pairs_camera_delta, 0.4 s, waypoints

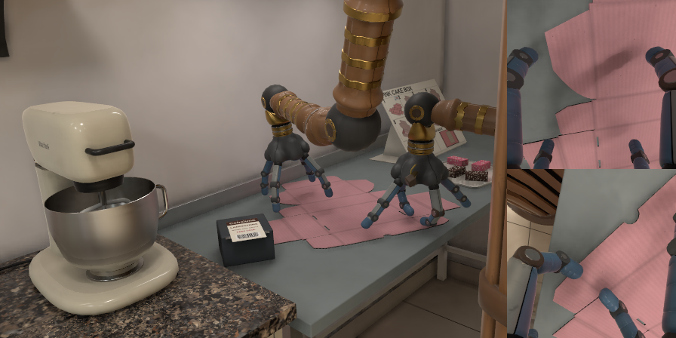R 415 128 1152, 7 94 32, -27 -29 92, 40, tips 0 -30 163, 144 0 160, 0 30 163, -146 0 158. L 125 66 1358, 22 93 29, 55 -36 75, 195, tips 0 111 179, 110 0 179, 0 -110 178, -110 0 178. Base. Camera 1351, -8 -96 -27

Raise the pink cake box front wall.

R: position x=+0 y=+0 z=+0 grip=+1 thumb thumb_x=+0 thumb_y=+0 thumb_z=+0 index index_x=+3 index_y=+0 index_z=-3 middle middle_x=+0 middle_y=+0 middle_z=+0 ring ring_x=+0 ring_y=+0 ring_z=+0 | L: position x=+1 y=+15 z=+6 rotation rx=+0.2 ry=-0.1 rz=+0.1 thumb thumb_x=+0 thumb_y=-1 thumb_z=+0 index index_x=+0 index_y=+0 index_z=+0 middle middle_x=+0 middle_y=+0 middle_z=+0 ring ring_x=+0 ring_y=+0 ring_z=+0 | base forward=+0 left=+0 turn_left=+0.0
